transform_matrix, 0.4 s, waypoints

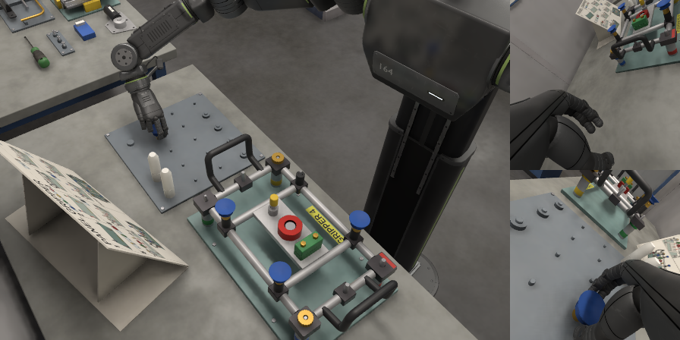R 415 -516 32, 0 0 -100, 24 97 0, 39, tips 13 12 105, 20 64 105, 5 64 105, -8 34 56, -17 32 50. L 435 506 235, 0 0 -100, -64 77 0, 32, tips 12 -17 104, 20 -61 106, 5 -62 105, -8 -34 55, -18 -33 50. Base. Camera 891 315 943, -47 -46 -76, -71 70 1
right matrix: -0.971 0.238 0.000 0.415 0.238 0.971 0.003 -0.516 0.001 0.003 -1.000 0.032; gripper: 0.039; thumb: 0.013 0.012 0.105; index: 0.020 0.064 0.105; middle: 0.005 0.064 0.105; ring: -0.008 0.034 0.056; little: -0.017 0.032 0.050
left matrix: -0.767 -0.642 0.001 0.435 -0.642 0.767 -0.001 0.506 0.000 -0.001 -1.000 0.235; gripper: 0.032; thumb: 0.012 -0.017 0.104; index: 0.020 -0.061 0.106; middle: 0.005 -0.062 0.105; ring: -0.008 -0.034 0.055; little: -0.018 -0.033 0.050
base: 0.000 0.000 0.000

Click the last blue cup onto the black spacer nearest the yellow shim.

right matrix: -0.971 0.238 -0.001 0.415 0.238 0.971 0.002 -0.516 0.001 0.002 -1.000 0.032; gripper: 0.017; thumb: 0.013 0.020 0.105; index: 0.020 0.056 0.105; middle: 0.005 0.056 0.105; little: -0.018 0.032 0.049
left matrix: -0.767 -0.642 0.001 0.435 -0.642 0.767 0.000 0.506 -0.001 -0.001 -1.000 0.235
